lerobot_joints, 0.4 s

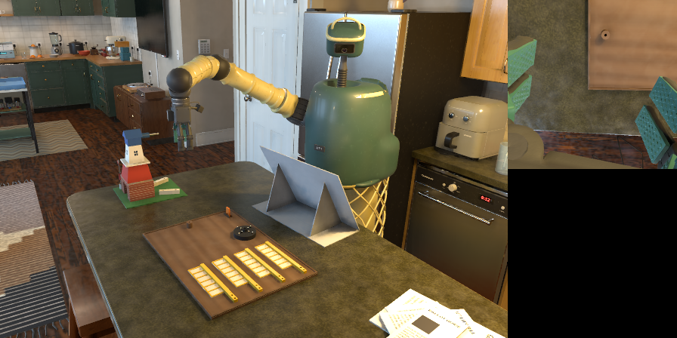R joints 122 20 62 65 124 90 66, 903 -107 329, 0 0 -100, 48 88 0, 100. Torso joints 653. Base. Camera 1785 1093 797, -67 -65 -36, -69 72 0
{"j1.pos": 122.2, "j2.pos": 20.2, "j3.pos": 61.7, "j4.pos": 65.0, "j5.pos": 123.6, "j6.pos": 90.0, "j7.pos": 65.7, "grip.pos": 89, "t1.pos": 653.3, "forward.pos": 0.0, "left.pos": 0.0, "turn_left.pos": 0.0}

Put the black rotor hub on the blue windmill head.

{"j1.pos": 121.5, "j2.pos": 14.9, "j3.pos": 62.0, "j4.pos": 70.9, "j5.pos": 125.1, "j6.pos": 84.3, "j7.pos": 79.4, "grip.pos": 89, "t1.pos": 653.4, "forward.pos": 0.0, "left.pos": 0.0, "turn_left.pos": 0.0}
